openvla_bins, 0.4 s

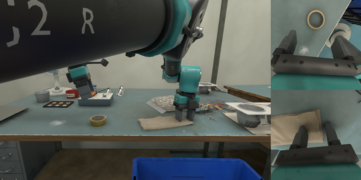R 218 123 627, -4 97 22, 97 -1 24, 47. L -189 9 556, 25 93 28, 22 23 -95, 90. Camera 277, 1 -97 -23

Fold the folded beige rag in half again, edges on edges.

139 127 130 128 131 129 131 128 128 128 128 128 128 245
